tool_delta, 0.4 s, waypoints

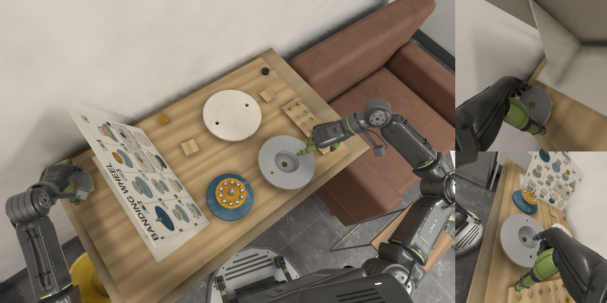R 358 799 367, 0 100 1, -98 0 -18, 71, tips 15 -12 123, 15 105 124, 7 44 74, -10 40 66, -21 39 60. L -392 821 239, 0 100 1, 18 0 -98, 88, tips 14 4 125, 21 -99 125, 3 -99 125, -13 -94 121, -28 -95 107. Base. Camera 904, 7 91 41, 100 -8 0

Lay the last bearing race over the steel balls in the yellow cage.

R501500500500500500499t500500500i500500500m500500500r500500500l500500500 L500501498500500500485t499469501i499516502m501508500r501504500 B476451551
